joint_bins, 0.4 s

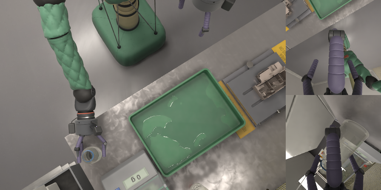R joints 32 41 33 54 -1 -37 96, 758 -592 74, 85 -48 -21, 2 43 -90, 99. L joints -32 57 -8 40 -17 102 30, 604 -67 365, 0 0 -100, 0 -100 0, 102. Torso joints 253. Camera 814 -393 1007, -16 10 -98, 54 84 0

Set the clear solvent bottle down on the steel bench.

129 122 132 134 127 124 129 248 128 128 128 128 128 128 128 255 128
